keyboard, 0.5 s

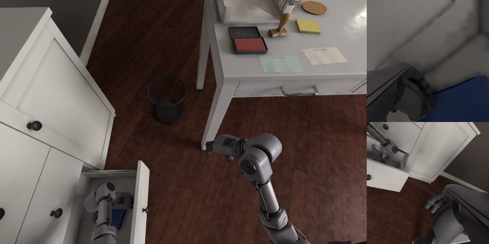R 142 658 195, 0 100 0, -87 0 50, 60, tips 15 9 125, 24 84 125, 5 84 125, -11 40 66, -27 37 60. L -319 1013 20, -18 98 0, -98 -18 -1, 6, tips 16 -41 121, 22 -61 123, 5 -62 122, -11 -39 62, -27 -38 57. Base. Head -20 62. Camera 1144, 0 88 47, 100 0 0

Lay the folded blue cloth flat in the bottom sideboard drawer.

R> x1 L> a5 r2 l4 x6 thumb 0 -4 -1 index 0 5 0 middle 0 6 0 ring 0 -1 -4 little 0 -1 -4
